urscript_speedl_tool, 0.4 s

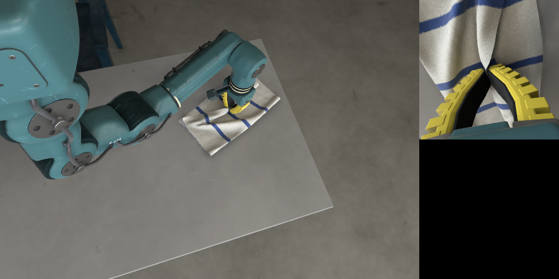R 148 801 416, 0 100 0, -65 0 76, 0. Camera 817, 9 93 36, 100 -10 0

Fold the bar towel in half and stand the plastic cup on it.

speedl(in_tool([-0.001, 0.008, -0.024, 0.15, -0.02, 0.00]), a=5)
rq_move(255)
